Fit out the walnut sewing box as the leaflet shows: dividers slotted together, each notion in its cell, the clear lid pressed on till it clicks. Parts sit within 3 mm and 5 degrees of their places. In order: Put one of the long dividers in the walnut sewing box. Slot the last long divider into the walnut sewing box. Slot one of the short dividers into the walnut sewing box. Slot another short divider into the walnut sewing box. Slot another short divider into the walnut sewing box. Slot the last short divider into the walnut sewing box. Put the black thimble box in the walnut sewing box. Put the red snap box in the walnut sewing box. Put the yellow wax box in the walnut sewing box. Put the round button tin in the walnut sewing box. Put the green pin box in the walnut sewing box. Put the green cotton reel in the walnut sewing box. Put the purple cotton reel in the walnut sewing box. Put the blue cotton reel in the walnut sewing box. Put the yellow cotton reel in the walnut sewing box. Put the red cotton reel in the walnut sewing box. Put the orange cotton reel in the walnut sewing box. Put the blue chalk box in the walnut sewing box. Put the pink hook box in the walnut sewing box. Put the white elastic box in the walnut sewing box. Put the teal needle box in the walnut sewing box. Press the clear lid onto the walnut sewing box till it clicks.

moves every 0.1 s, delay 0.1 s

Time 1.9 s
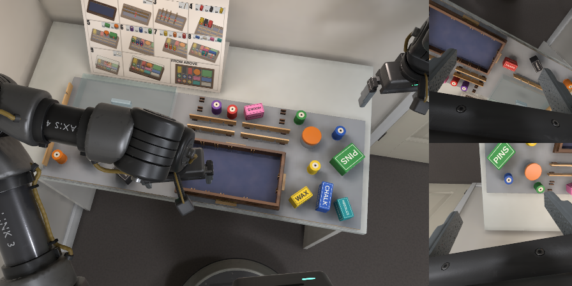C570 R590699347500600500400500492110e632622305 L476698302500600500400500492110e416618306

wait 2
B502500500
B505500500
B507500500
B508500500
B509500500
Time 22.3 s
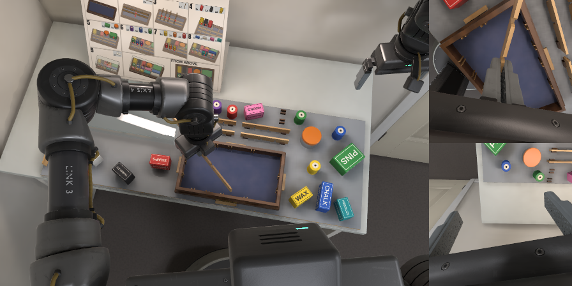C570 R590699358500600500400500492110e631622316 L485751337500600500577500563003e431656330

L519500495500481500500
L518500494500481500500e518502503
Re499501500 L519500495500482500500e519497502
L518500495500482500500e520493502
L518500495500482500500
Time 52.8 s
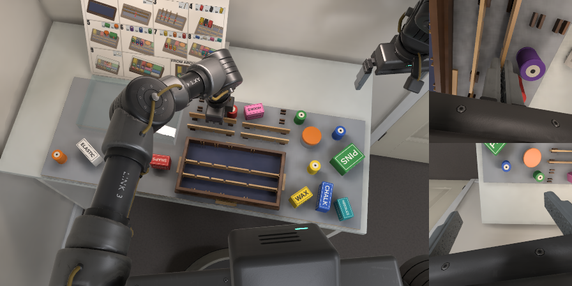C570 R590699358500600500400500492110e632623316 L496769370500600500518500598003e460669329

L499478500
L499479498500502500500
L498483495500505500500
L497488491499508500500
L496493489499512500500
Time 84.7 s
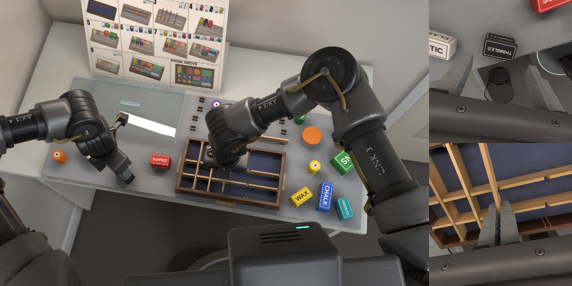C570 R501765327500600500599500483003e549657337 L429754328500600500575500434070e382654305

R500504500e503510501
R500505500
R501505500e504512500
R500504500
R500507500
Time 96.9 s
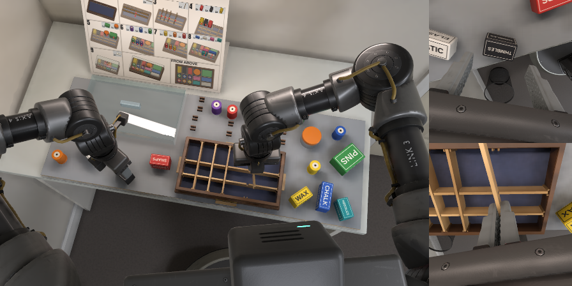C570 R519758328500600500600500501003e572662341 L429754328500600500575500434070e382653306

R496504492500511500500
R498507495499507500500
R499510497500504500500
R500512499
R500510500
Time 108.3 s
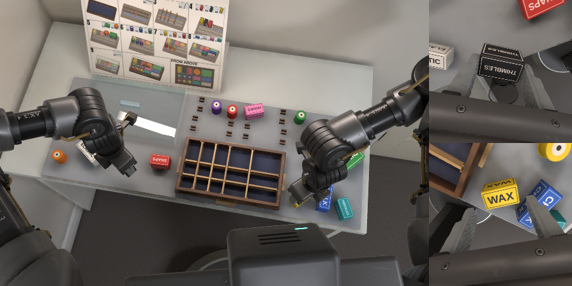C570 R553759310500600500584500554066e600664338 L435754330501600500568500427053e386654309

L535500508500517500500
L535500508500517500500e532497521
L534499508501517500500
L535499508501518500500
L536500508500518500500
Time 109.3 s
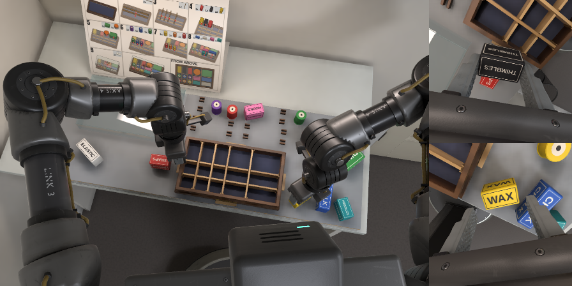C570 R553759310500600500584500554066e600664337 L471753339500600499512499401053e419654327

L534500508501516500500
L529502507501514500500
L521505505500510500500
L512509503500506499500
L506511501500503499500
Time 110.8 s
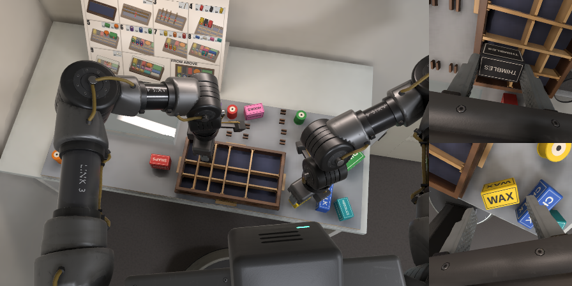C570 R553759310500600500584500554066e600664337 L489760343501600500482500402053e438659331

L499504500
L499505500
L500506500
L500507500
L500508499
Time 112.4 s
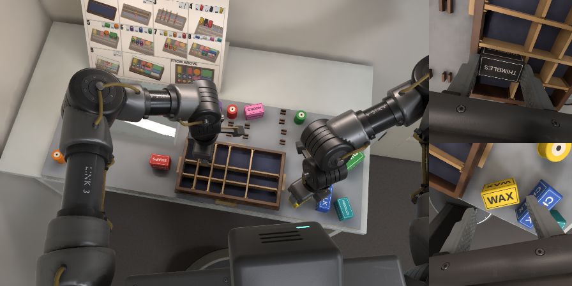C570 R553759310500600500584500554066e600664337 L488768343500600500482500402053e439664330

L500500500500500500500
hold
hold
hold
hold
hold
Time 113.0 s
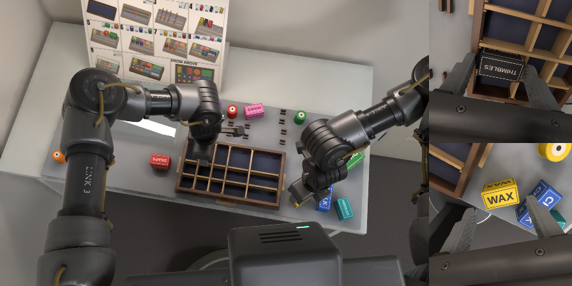C570 R553759310500600500584500554066e600664337 L488768343500600500482500402064e439664330

L500497500
L500494500
L500490500e500489501
L499487499
L499483499500499500500
L498482500500497500500
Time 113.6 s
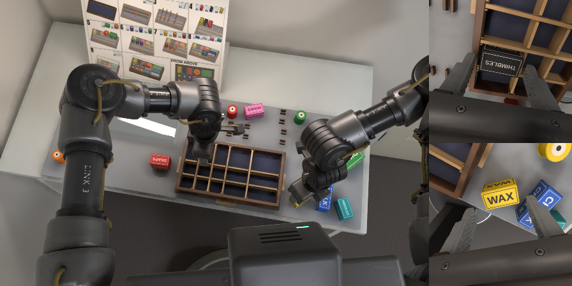C570 R553759310500600500584500554066e600664337 L488764343500600500482500402064e439661331

L496485499500494500500
L493490499500490500500
L490495498500486500500
L488498498500484500500
L487500497500482500500
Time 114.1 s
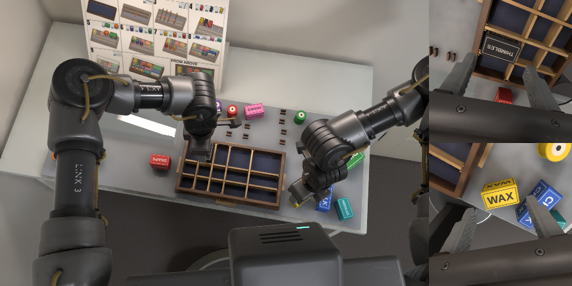C570 R553759310500600500584500554066e600664337 L485758342500600500496500400064e434657330

L486500497500482500500
L486500497500482500500
L486500497500481500500
L487500498500481500500
L487500498500482500500
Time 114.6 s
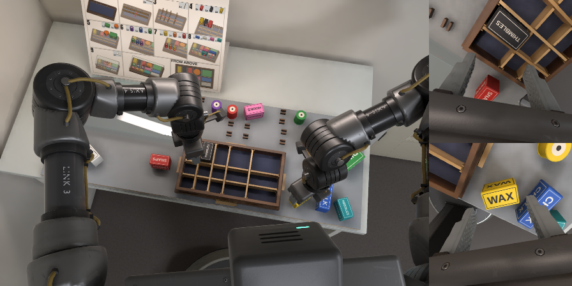C570 R553759310500600500584500554066e600664337 L478758341500600500528500404064e427659329

L487500497500482500500
L486500497500481500500
L486500497499482500500
L486501498499482500504
L487500498500482500500
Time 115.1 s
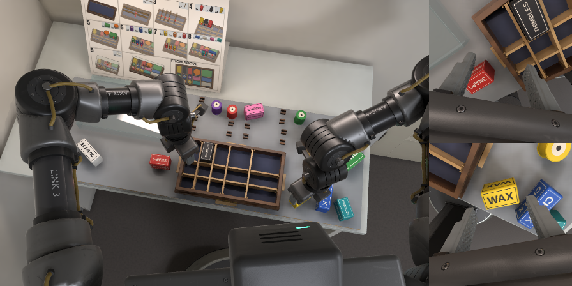C570 R553759310500600500584500554066e600664337 L471758340500600500558500419064e419660327

L487500498500481500497
L487500497500481500500
L486500497500481500500
L486500497500482500500
L486500497500482500500e488499495
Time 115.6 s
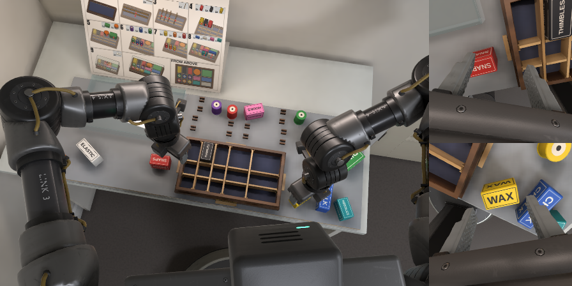C570 R553759310500600500584500554066e600664337 L464758338501600500582499443066e412662324

L487500497500482501500
L487500498500482500500
L487501498500482500500
L488502498500484500504
L491504498500488500500
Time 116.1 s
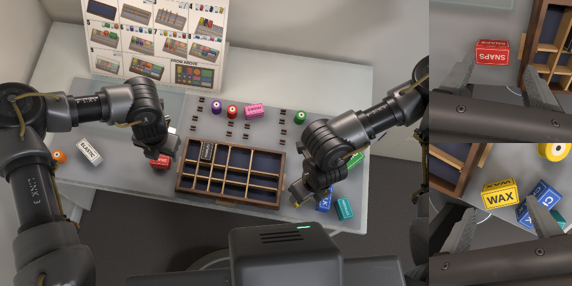C570 R553759310500600500584500554066e600664337 L457758337501600500596500472066e405662321

L494507499500491500500
L497510499500495500497
L499510500
L499508500
L500505500500500500500
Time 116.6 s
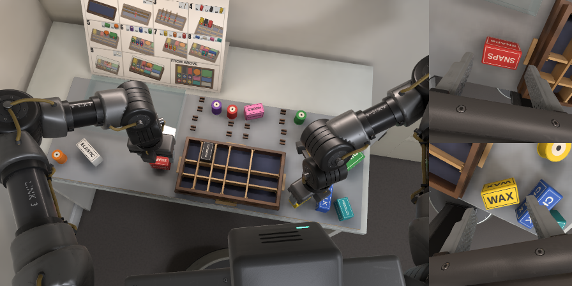C570 R553759310500600500584500554066e600664337 L454762337500600500599500486066e403665320

hold
hold
hold
L500502500
L500505500
L501508500
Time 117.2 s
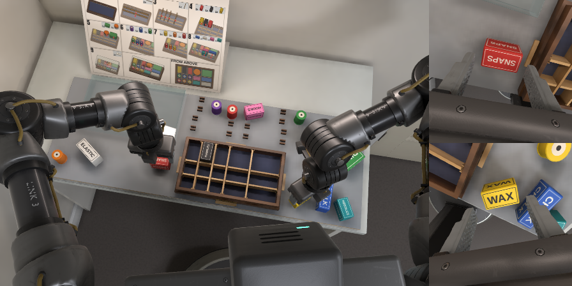C570 R553759310500600500584500554066e600664337 L454763337500600500599500486067e403667320

L501509499
L501510499
L501510500
L501508501
L500506500
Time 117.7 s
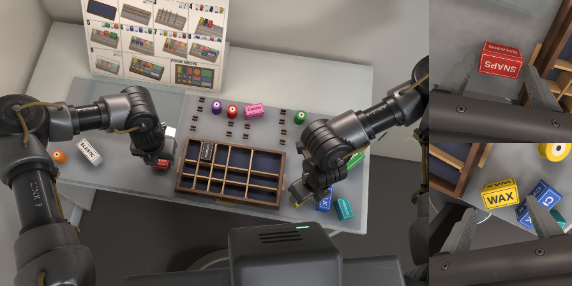C570 R553759310500600500584500554066e600664337 L455768337500600500599500486067e404670320

L500503499
hold
hold
L500500500500500500495
hold
L500500500500500500495
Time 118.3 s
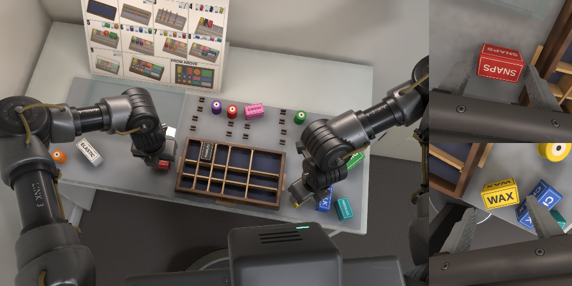C570 R553759310500600500584500554066e600664337 L455770337500600500599500486067e404671320

L500500500500500500495
L500500500500500500495
hold
L500500500500500500495
hold
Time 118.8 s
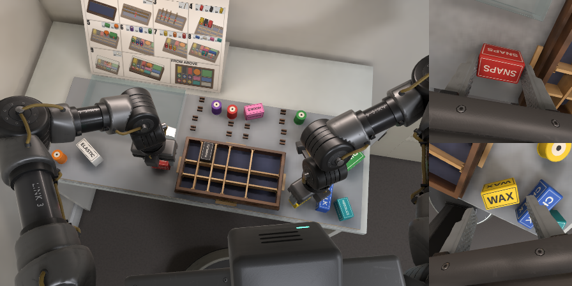C570 R553759310500600500584500554066e600664337 L455770337501600500599499486057e404671320

L500500500500500500495
hold
L500500500500500500495
L500500500500500500504
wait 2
L500497500
L500494500
L500490500
L500486499
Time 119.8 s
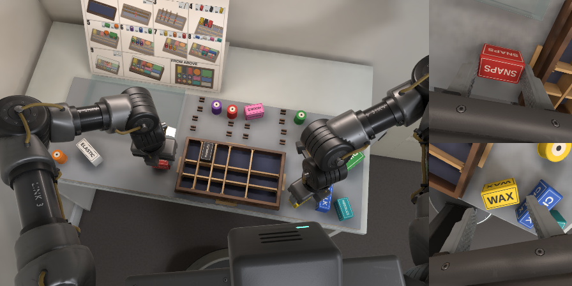C570 R553759310500600500584500554066e600664337 L455769337500600500599500486054e404670320

L500481499
L501477500
L501477500500501500500
L502479500500502500500
L504483500500505500500e503485503
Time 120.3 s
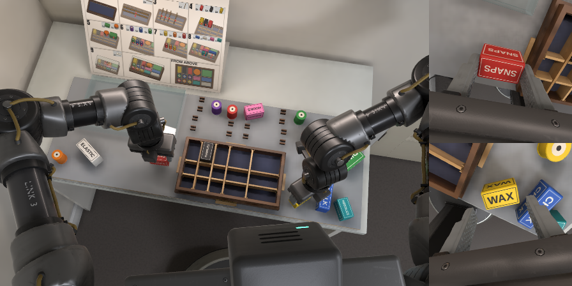C570 R553759310500600500584500554066e600664337 L455759337501600500599499485054e403664320

L508487501500508500500
L512493501499512500500
L516497502500515500500
L516499502500517500500
L517500501500518500500
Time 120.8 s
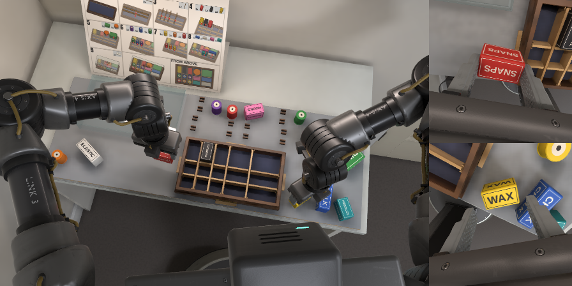C570 R553759310500600500584500554066e600664337 L460753337501600500595499469054e407659322

L517500501500518500500
L517500501500518500500
L516500502500518500500
L516500502500518500500
L518499502501518500500
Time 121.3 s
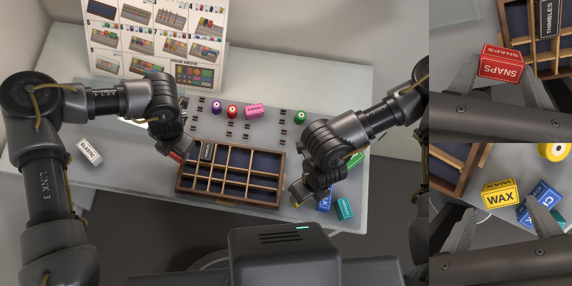C570 R553759310500600500584500554066e600664338 L469754338500600500580500440054e415659326

L518499501501518500500
L518500501500518500500
L517500502500518500500
L517500502500517500500
L517500502500517500500
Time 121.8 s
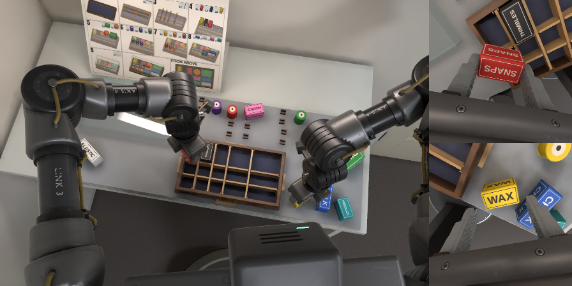C570 R553759310500600500584500554066e600664338 L478754339500600500556500417054e424658328

L516499502500518500500e518494504
L516499501500518500500
L517499501500518500500
L517500501500518500500
L517500502500517500500
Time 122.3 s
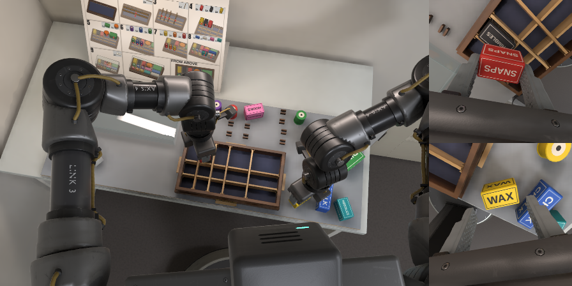C570 R553759310500600500584500554066e600664338 L486753340500600500527500404054e433656330

L517500501500517499500
L517500501500518499500
L516500501500517500500
L514502502500515500500
L511504501500512500500
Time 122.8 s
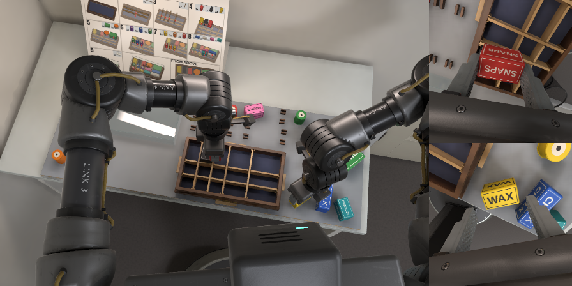C570 R553759310500600500584500554066e600664338 L495754340500600500496500400054e442655331

L507508501500508500500
L504510501501504500500
L502511500
L501510499500501500500
L500507499
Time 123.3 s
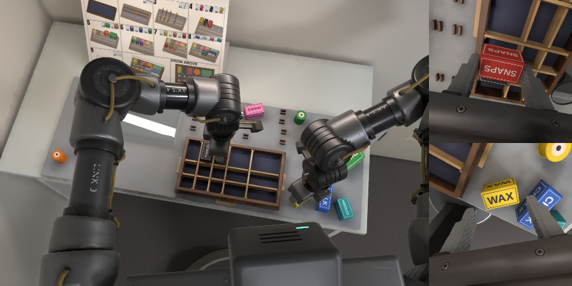C570 R553759310500600500584500554066e600664338 L499758341500600500483500401054e447658331

L500504500
hold
hold
hold
L499500500
L499502501
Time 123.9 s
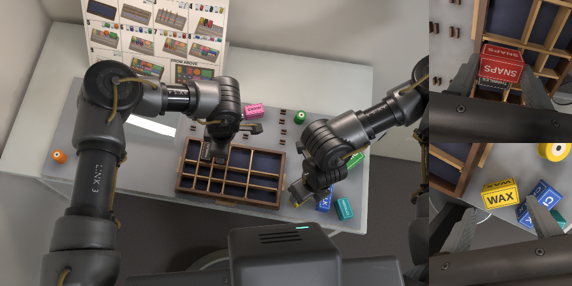C570 R553759310500600500584500554066e600664338 L499760341500600500482500402054e447659331

L499504500
L500505500
L500506500
L500507500
L500508499
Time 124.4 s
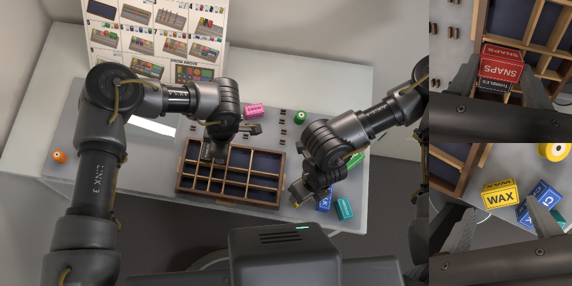C570 R553759310500600500584500554066e600664338 L499762341500600500482500402054e447661331

L500508500
L500508500
L500508500
L500508499
L500506499
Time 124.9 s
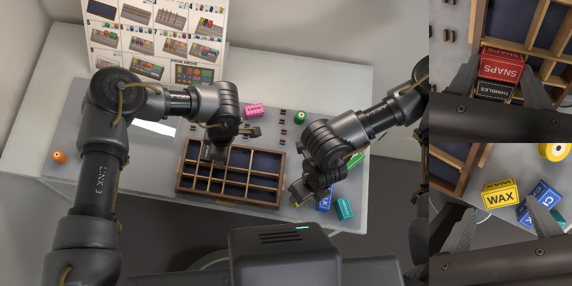C570 R553759310500600500584500554066e600664338 L499767341500600500482500402054e448664331

L500504500
L500502500
hold
hold
L500500500
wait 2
L500500500500500500514
L500500500500500500510
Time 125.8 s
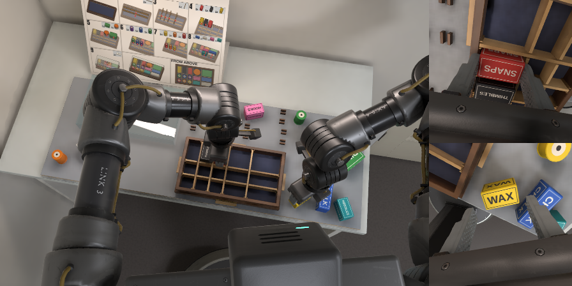C570 R553759310500600500584500554066e600664338 L499768341500600500483500402054e449665331

hold
hold
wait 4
L499498500
L499495500
L500491500
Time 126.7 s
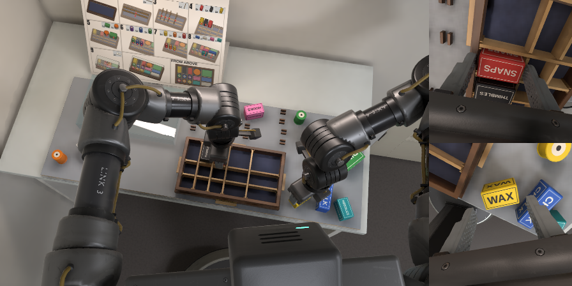C570 R553759310500600500584500554066e600664338 L499768341500600500482500402064e448665331

L500487500
L500484500
L498482500
L494482502
L488484504500500500503
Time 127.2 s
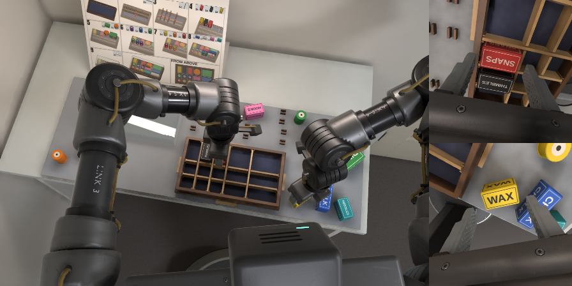C570 R553759310500600500584500554066e600664338 L498761341500600500483500402064e447660331

L478487507
L469491509500500500495
L462494510
L459496511499500500495
L457496512499500500495
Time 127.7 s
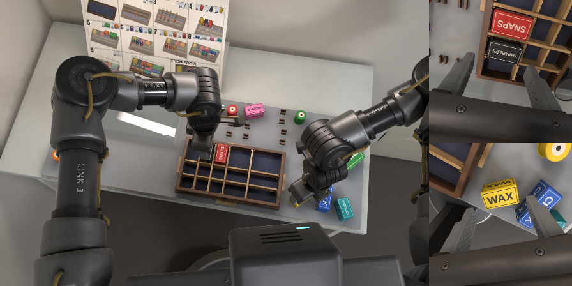C570 R553759310500600500584500554066e600664338 L486755345500600500482500402062e435655330

L457496513e469491493
L457496513
L457496513500500500496
L456496512
L457495513
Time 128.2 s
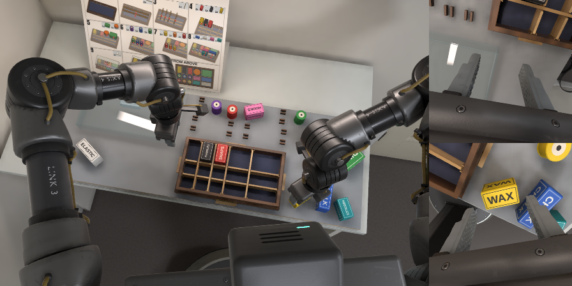C570 R553759310500600500584500554066e600664337 L464753351500600499482499402053e418651327

L457495513
L458496513501500500495
L458496513
L457497512
L457497512
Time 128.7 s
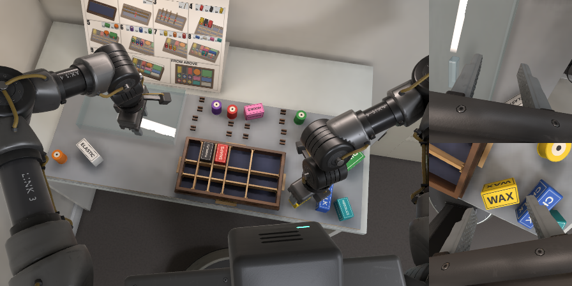C570 R553759310500600500584500554066e600664337 L441751358501600500482500402048e405649321

L458497512500500501497
L462496511
L468497509
L477498506
L486499504500500500500
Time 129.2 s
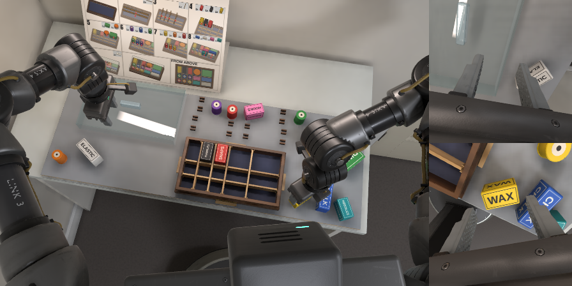C570 R553759310500600500584500554066e600664337 L421750364500600500482500402045e397647317

L494499502
L498499501500499500503
hold
L501500500500500500500
L500500500500500500496
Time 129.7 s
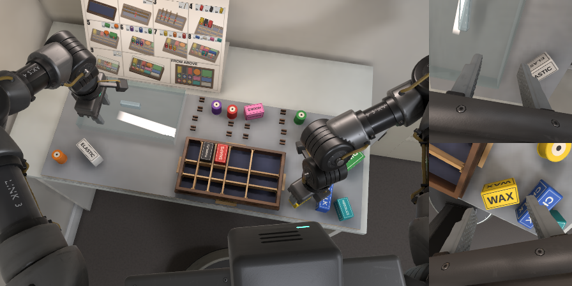C570 R553759310500600500584500554066e600664337 L417749365500600500483500401048e396647316

hold
hold
L501500500
hold
hold
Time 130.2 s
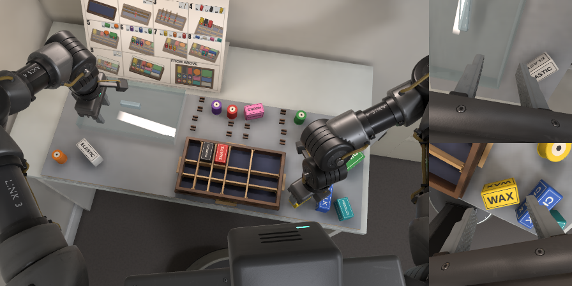C570 R553759310500600500584500554066e600664337 L417749365500600500483500401044e397647316

R501503500
R501507500
R501512500e500508499
R500515500 L500500499
R500515500 L500500500
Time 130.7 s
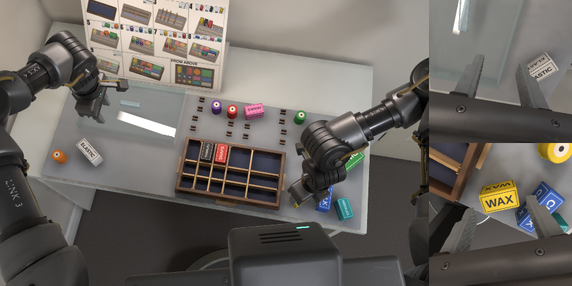C570 R553763310500600500584500554066e601666337 L418749365500600500483500401044e397648317

R500512500
R500510500 L500499500
R499510500
R499508500
R500506499
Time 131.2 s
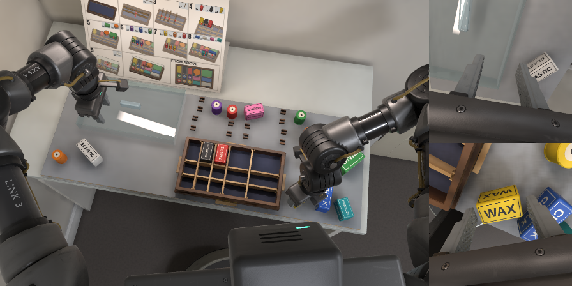C570 R553769310500600500584500554066e601672336 L417749365500600500483500401044e396648316

hold
hold
hold
R500500500500500500495
hold
R500500500500500500495
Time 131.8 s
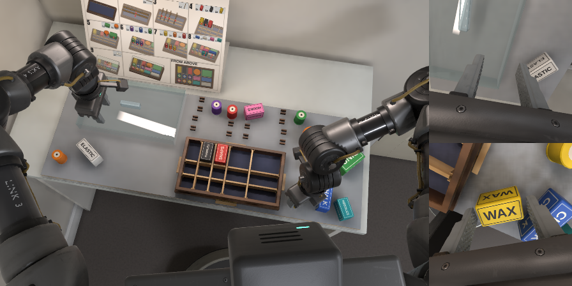C570 R553770310500600500584500554064e601673336 L417749365500600500483500401044e396648316

R500499500500500500495
hold
hold
R500500500500500500495
R500500500500500500495
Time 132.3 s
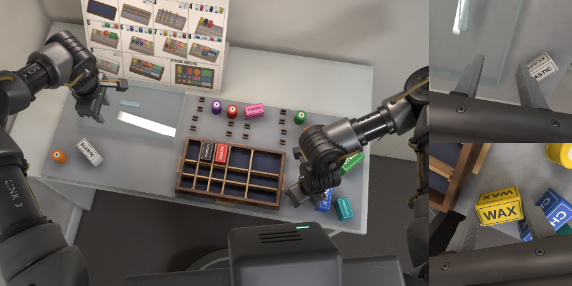C570 R553770310500600500584500554055e601673336 L417749365500600500483500401044e396648316

hold
R500500500500500500495
R500500500500500500495
R500500500500500500504
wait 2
R500498500
R500495500
R500489500
R500484499
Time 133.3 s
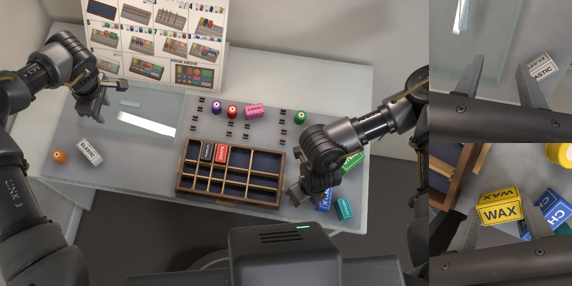C570 R553768310500600500584500554054e601672336 L417749365500600500483500401044e396648316

R500480499 L500500499
R500478500
R498478501
R495479502500498500500
R489483505500496500500 L500500501
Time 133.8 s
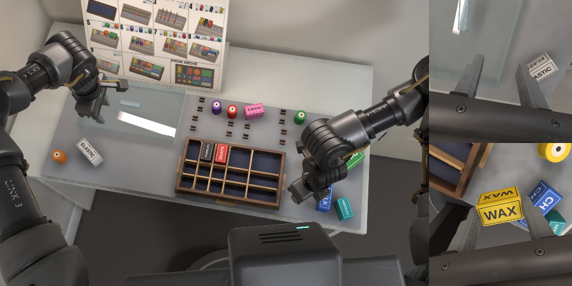C570 R553758311500600500584500554054e600664337 L417749365500600500483500401044e396648316

R481488508500494500500e482485506
R472494512500492500500 L500500500e502497501
R466497515500489500500
R463499517500488500500
R462500517500488500500
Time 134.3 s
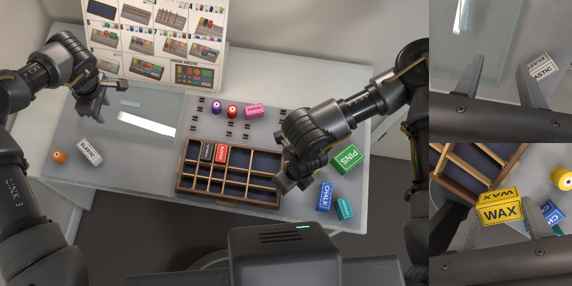C570 R540753316500600500575500566054e590657340 L417749365500600500483500401044e397647317

R462499517500488501500
R462499517500488501500
R462500517501489500500
R461500517501488500500
R461500517500488500500
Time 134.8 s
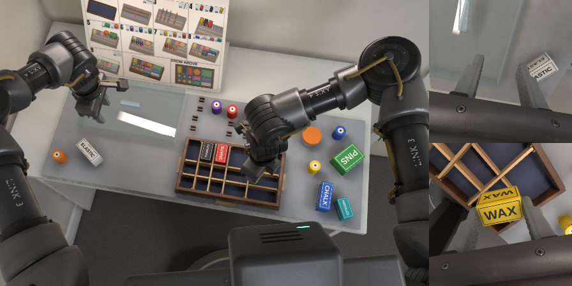C570 R520753325500600500559500580054e574657341 L418749365500600500483500401044e397647317

R463500516500488501500
R463500517501488501500
R463499517501488501500e465495494
R462499517500489500500
R463499517500489500500
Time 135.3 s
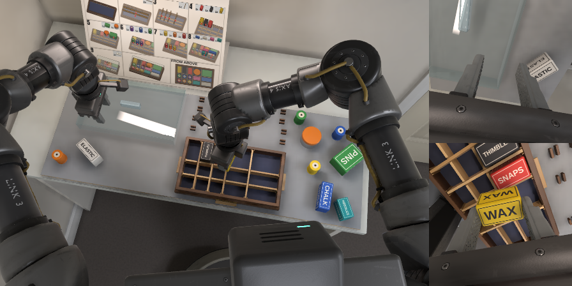C570 R500753334500600500540500592054e556656339 L418749365500600500483500401044e397647317

R463500517501488500500
R464500517501488501500
R468502515500490501500
R474504512500492500500
R483507508501494500500
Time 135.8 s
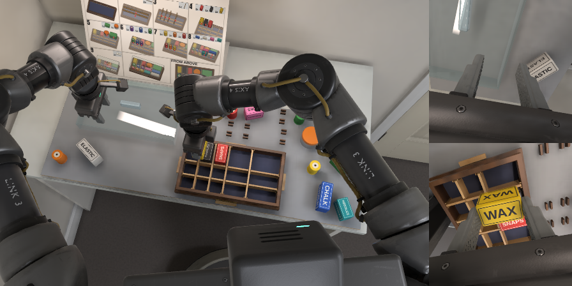C570 R482754343500600499522501598054e537656333 L417749365500600500483500401044e397646317

R490509505
R496510502
R499510500500499500500
R501508499
R500505500
